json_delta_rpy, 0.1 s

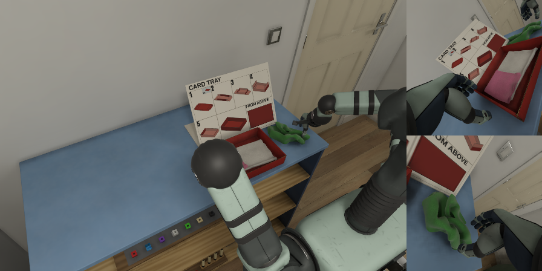R 517 -345 86, 3 -2 -100, 81 -59 4, 47, tips 13 10 105, 17 69 105, 3 70 105, -11 70 102. L 485 111 153, 10 -20 -98, -90 39 -17, 52, tips 12 -6 104, 18 -72 105, 3 -72 106, -11 -72 102. Base. Camera -41 443 911, 63 -33 -71, -46 -89 0

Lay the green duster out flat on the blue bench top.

{"right": {"position": {"x": -3.5, "y": -0.5, "z": -4.9}, "rotation": {"roll": 0.1, "pitch": 0.2, "yaw": -4.0}, "grip": 0.53, "thumb": {"thumb_x": 0.1, "thumb_y": 3.3, "thumb_z": -0.1}, "index": {"index_x": 0.0, "index_y": -2.4, "index_z": 0.1}, "middle": {"middle_x": 0.0, "middle_y": -2.2, "middle_z": 0.0}, "ring": {"ring_x": 0.0, "ring_y": -2.5, "ring_z": 0.0}}}
